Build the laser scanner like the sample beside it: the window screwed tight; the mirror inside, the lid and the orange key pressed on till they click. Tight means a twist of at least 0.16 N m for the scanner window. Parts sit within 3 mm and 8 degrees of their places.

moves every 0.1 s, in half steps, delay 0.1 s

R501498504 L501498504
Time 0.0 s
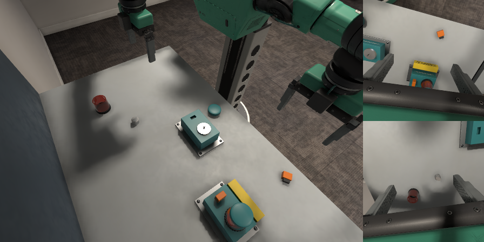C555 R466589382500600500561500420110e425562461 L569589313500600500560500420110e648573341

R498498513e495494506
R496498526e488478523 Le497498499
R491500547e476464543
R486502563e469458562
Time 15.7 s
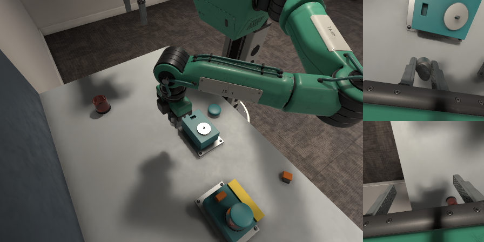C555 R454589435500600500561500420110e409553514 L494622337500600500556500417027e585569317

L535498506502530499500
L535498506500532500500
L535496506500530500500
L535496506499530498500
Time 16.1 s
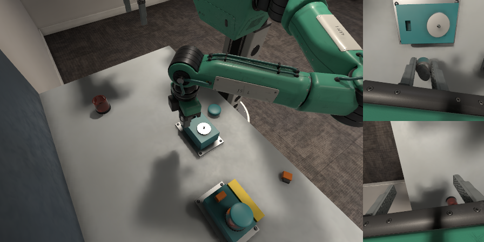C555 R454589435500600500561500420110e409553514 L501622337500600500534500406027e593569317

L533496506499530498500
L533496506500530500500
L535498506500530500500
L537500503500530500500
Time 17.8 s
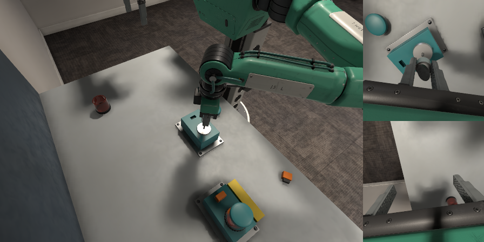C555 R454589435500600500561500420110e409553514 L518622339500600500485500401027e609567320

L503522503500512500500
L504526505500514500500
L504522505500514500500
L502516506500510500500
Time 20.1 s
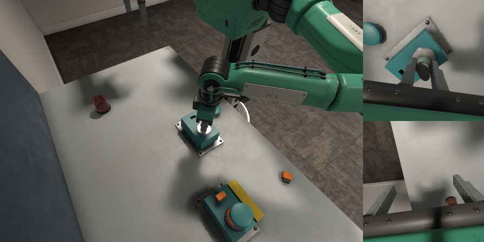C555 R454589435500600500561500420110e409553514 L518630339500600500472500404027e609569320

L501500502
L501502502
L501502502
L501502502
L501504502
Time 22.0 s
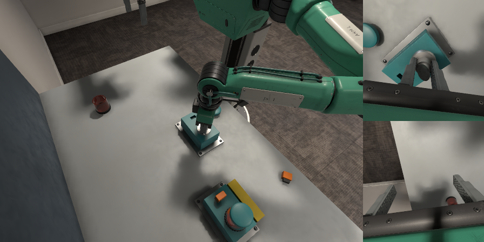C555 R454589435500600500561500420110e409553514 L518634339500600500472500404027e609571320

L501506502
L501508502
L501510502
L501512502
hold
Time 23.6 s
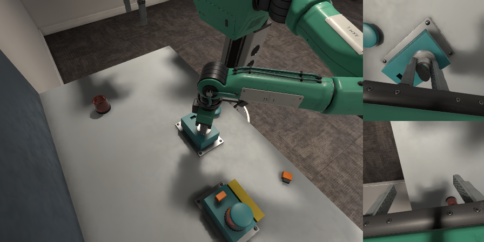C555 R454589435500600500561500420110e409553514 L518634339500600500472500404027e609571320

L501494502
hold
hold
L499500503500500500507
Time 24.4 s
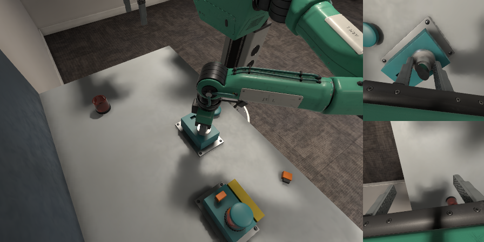C555 R454589435500600500561500420110e409553514 L517634339500600500472501404038e608571320

L503496503498488501500
L503496501500480500500
L503494501500474500500
L501494502500472500500
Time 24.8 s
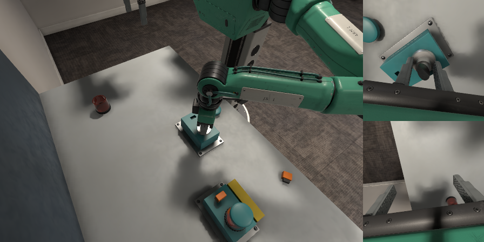C555 R454589435500600500561500420110e409553514 L518634339500600500483500402038e609571320

L501494504500470500500
L501492504500468500500e497496499
L499492503500468500500e493492498
L499492503500470500500
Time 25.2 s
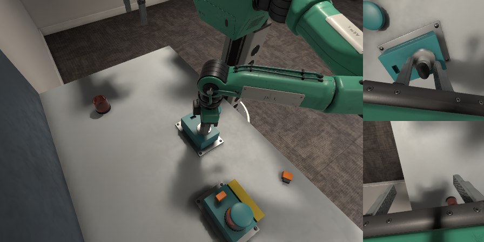C555 R454589435500600500561500420110e409553514 L518632339500600500506500400038e609570320

L501494504500470500500
L501494504500470500500
L501494504500468500500
L501492504500468500500
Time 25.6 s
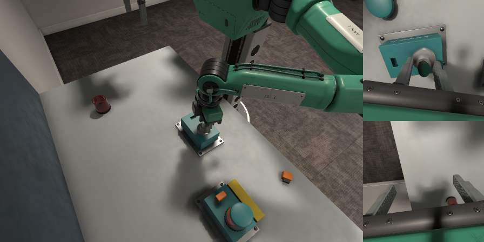C555 R454589435500600500561500420110e409552514 L518631339500600500529500404038e609570320

L503492503500470500500
L501494502500474500500
L501494502500478500500
L501494502498482501500
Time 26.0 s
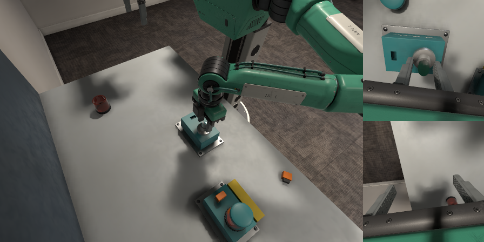C555 R454589435500600500561500420110e409552514 L518630339500600500549500413038e609570320

L501496502498488501500
L501498502500494500500
hold
hold
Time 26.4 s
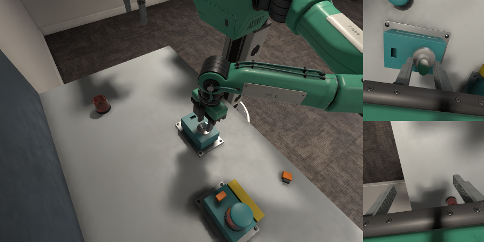C555 R454589435500600500561500420110e409552514 L518630339500600500556500417038e609570320

L501496502500500500494
L498494501500500500462
hold
hold
hold
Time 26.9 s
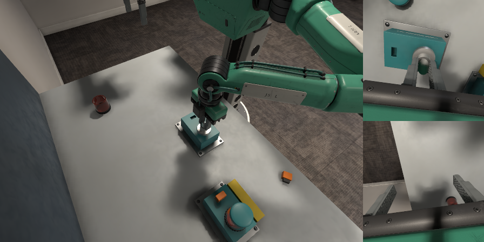C555 R454589435500600500561500420110e409552514 L518630339500600500556500417020e609570320

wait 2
L501494502
L501488502
L501484502
L501484502
L499484503
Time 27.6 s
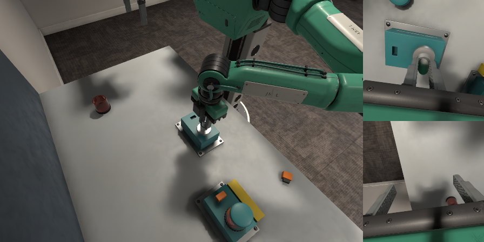C555 R454589435500600500561500420110e409552514 L518628339500600500556500417020e609569320

L499486503
L499488503
L501490502
hold
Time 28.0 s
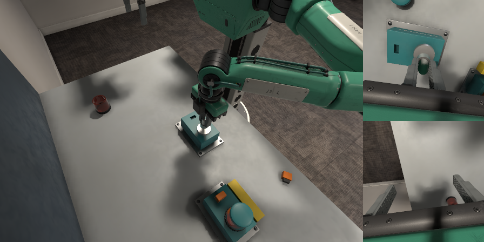C555 R454589435500600500561500420110e409552514 L517625339500600500556500417020e609569320

L503494503
hold
hold
hold
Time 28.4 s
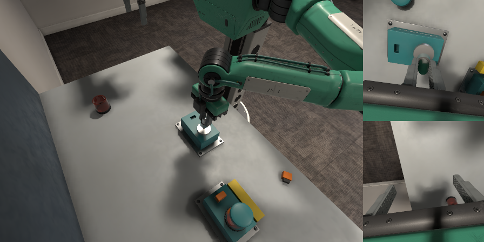C555 R454589435500600500561500420110e409552514 L518624339500600500556500417020e609569320

L501500502
L503504501
L503504501
L501504502
L499504504
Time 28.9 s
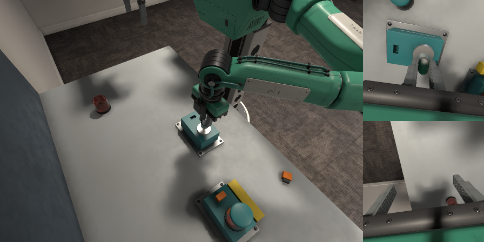C555 R454589435500600500561500420110e409552514 L518626339500600500556500417020e609569320

L501504504
L501504502
L501504502
L501504502
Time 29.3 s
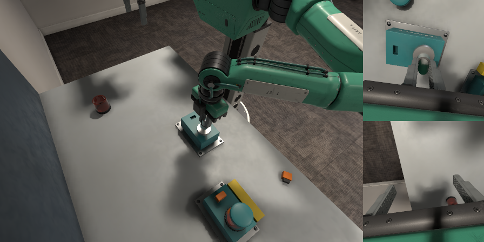C555 R454589435500600500561500420110e409552514 L518627339500600500556500417020e609569320

L501506502
L501508502
L501506502
L501504504
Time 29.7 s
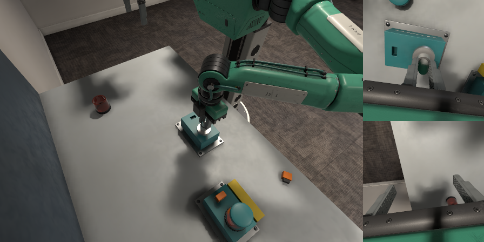C555 R454589435500600500561500420110e409552514 L518629339500600500556500417020e609570320

L501502504
hold
L501498502
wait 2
L501500502
L499502504
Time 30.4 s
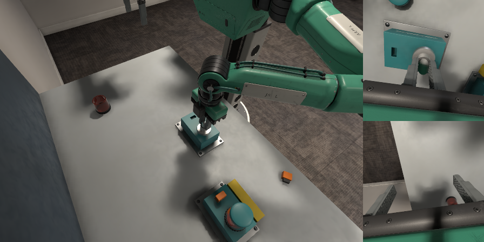C555 R454589435500600500561500420110e409552514 L518630339500600500556500417020e609570320

L499504504
L501506502
L501508502
L501512502
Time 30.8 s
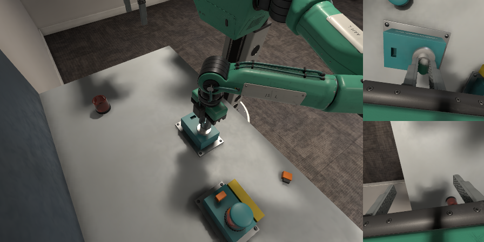C555 R454589435500600500561500420110e409552514 L518630339500600500556500417020e609570320

L501514502
L501518502
L501520502
L501522502
L501526502
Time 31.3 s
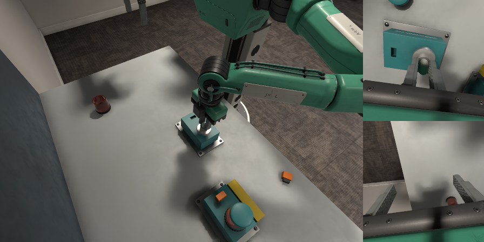C555 R454589435500600500561500420110e409553514 L518630339500600500556500417020e609570320

L500528500
hold
hold
L500522500
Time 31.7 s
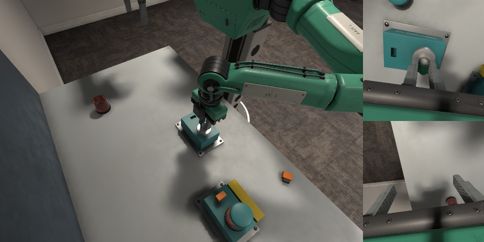C555 R454589436500600500561500420110e409553514 L518630339500600500556500417020e609571320

L500518500
L501512502e496494499
L501506502e496492499
L501502504e500502500
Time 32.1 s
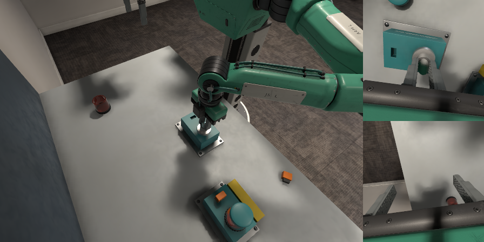C555 R454589435500600500561500420110e409553514 L518630339500600500556500417020e608570320

L501498504e500502500
L501496502
L501494502
hold
hold
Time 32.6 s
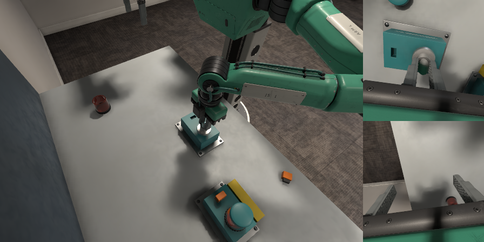C555 R454589435500600500560500420110e409552514 L518630339500600500556500417020e609570320

L501496502500500500520
L501498502
L501500504
hold
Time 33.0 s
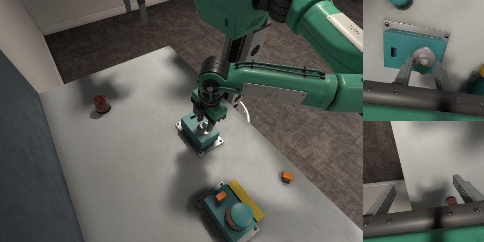C555 R454589435500600500561500420110e409552514 L518630339500600500556500417040e609569320

hold
L501500502
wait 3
L499482503500500500504
L497466503500498500508
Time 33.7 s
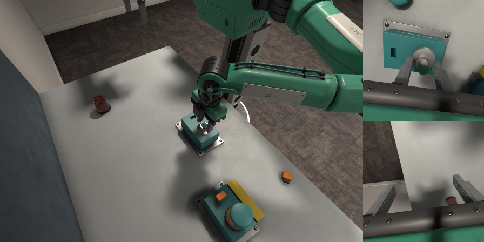C555 R454589435500600500561500420110e409552514 L518630339500600500556500417040e609570320

L489456505
L480456510498496501505
L469460516500488500500
L458468519500482500504
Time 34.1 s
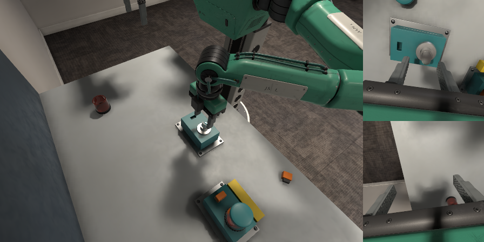C555 R454589435500600500561500420110e409552514 L515622340500600500557500418053e606568320

L444480522500480500500
L433492527500478500504
L429498526500478500500e419502494
L429498526500478500504e417498496
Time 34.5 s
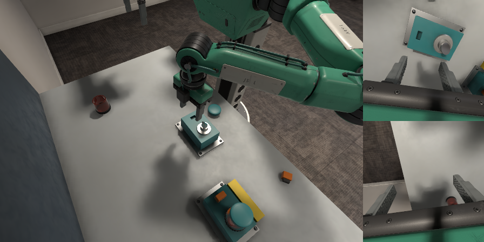C555 R454589435500600500561500420110e409552514 L503618344500600500569500428061e592568317

L427500527498478501500
L425500528498480501504
L425500529501480502500
L430504532501478502505
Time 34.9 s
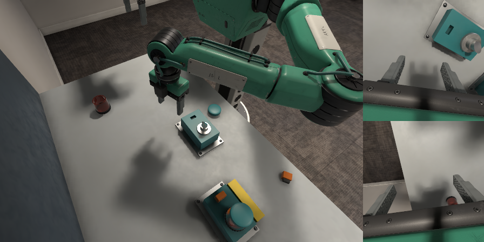C555 R454589435500600500560500420110e409553514 L487618349501600500580499440069e574568317

L432502530501478502500
L429502528500478500504
L427502527498478501500
L426502525499478503500
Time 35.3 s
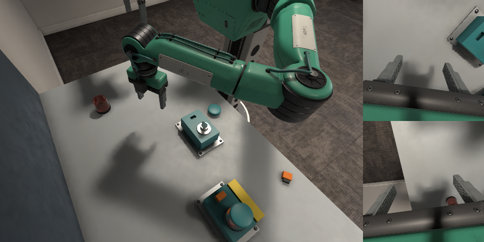C555 R454589435500600500561500420110e409553514 L471619355501600501589500454078e557569321

L428502524499480503500e429498528
L430502524500480500500e427498533
L429502526500478500500e429498535
L427504529501478502503
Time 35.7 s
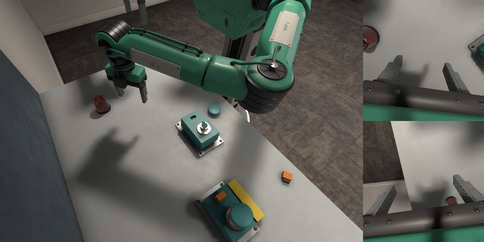C555 R454589435500600500561500420110e409552514 L455620361501600500595499469078e541569327

L428500524499478503500
L429500522499478503500
L434512523501478502500
L436520522500480500500
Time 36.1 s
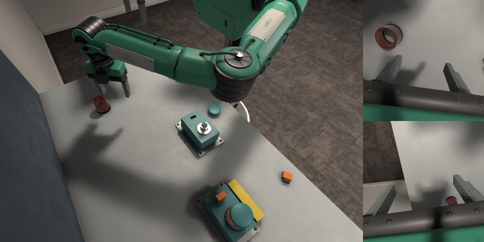C555 R454589435500600500561500420110e409553514 L438621366500600500599500486081e526570335

L441528518498484501500
L447534517499488503500
L457538516499490503500
L465536515499492503500
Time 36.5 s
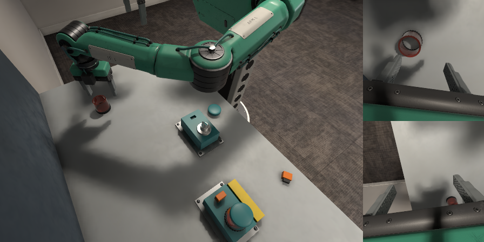C555 R454589435500600500561500420110e409553514 L425627370501600500600499499081e515573345

L474528510500494500500e473510534
L483520507500496500500e481504525
L493512504
hold
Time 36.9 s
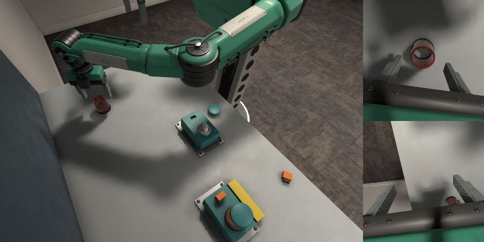C555 R454589435500600500561500420110e409552514 L418633372501600500600499504081e509575352

hold
hold
hold
hold
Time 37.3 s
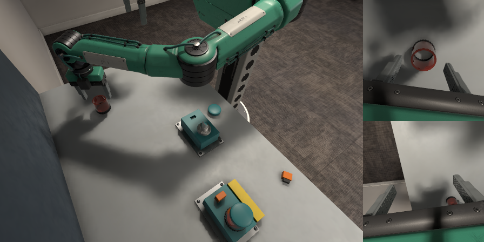C555 R454589435500600500561500420110e409552514 L418634373500600500600500504081e509575352

L506498498
hold
L504498499
L502498499
hold
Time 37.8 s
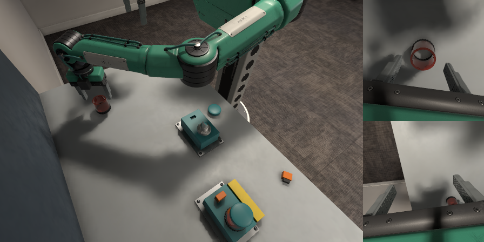C555 R454589435500600500561500420110e409552514 L418634372500600500600500504081e509575352

hold
L503504501
L503512501
L502520499
L500526500
